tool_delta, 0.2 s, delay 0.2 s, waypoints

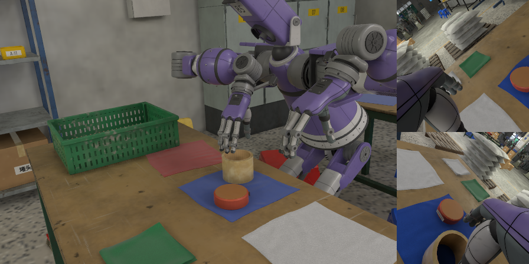R 95 358 944, 0 100 0, -51 0 -86, 96, tips 15 -12 123, 21 106 124, 4 106 125, -13 107 122. L 209 270 676, 0 100 0, 93 0 38, 96, tips 15 12 123, 21 -106 124, 4 -106 125, -13 -107 122. Camera 471, -2 32 95, 100 7 0

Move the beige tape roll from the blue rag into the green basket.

R500500546500499500500 L500499499500500499500
